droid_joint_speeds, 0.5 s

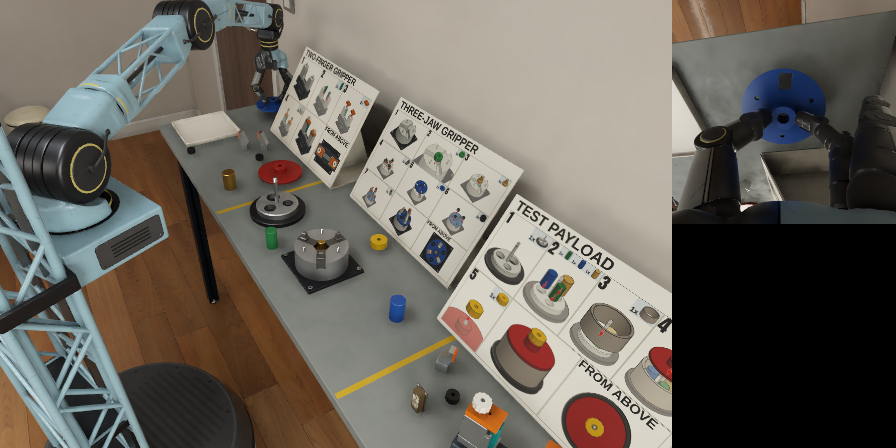R joints -23 72 -6 35 7 73 50, 940 337 64, 0 0 -100, 86 -52 0, 29, tips 0 -28 175, 30 108 171, 0 24 177, -30 95 177. Torso joints 537. Camera -240 -891 784, 62 49 -61, 63 -78 0

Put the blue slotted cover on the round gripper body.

[-0.05, -0.21, -0.01, 0.22, 0.00, -0.02, 0.08, 0.90, 0.000, 0.000, 0.000, 0.000, 0.000, 0.000, 0.000, 0.000, 0.000, 0.000, 0.000, 0.000, 0.000]
